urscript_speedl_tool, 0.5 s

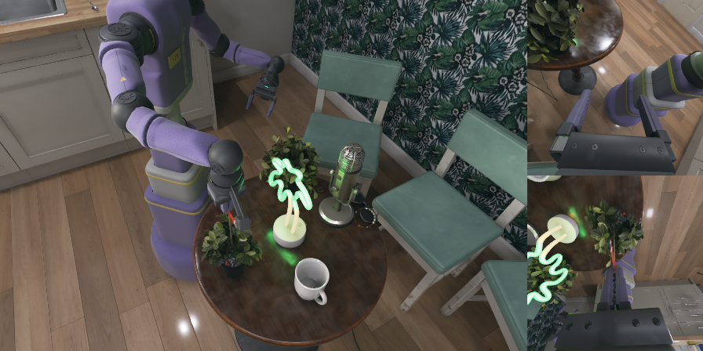R -72 610 459, -6 99 12, -86 1 -50, 2. L -6 741 988, -34 57 -75, -94 -14 32, 68. Camera 1591, 1 74 67, 100 -2 0

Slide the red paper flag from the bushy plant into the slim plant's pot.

speedl(in_tool([0.010, 0.000, 0.069, 0.00, 0.00, 0.00]), a=5) # right
rq_move(255) # right
speedl(in_tool([0.000, 0.000, 0.000, 0.00, 0.00, 0.00]), a=5) # left
rq_move(0) # left
